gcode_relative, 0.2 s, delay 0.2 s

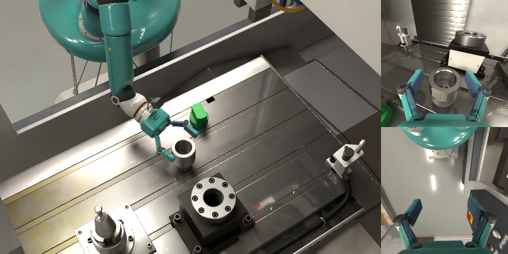R 371 18 365, 0 0 -100, 0 100 0, 96. L 99 785 89, -33 93 -19, 94 34 3, 89. Camera 438 1344 1203, -29 -46 -84, -85 52 1

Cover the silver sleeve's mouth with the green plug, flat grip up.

T2 G91 G1 X-7.9 Y-16.1 Z8.5 A-2.9 B-2.6 C7.2 S88.8
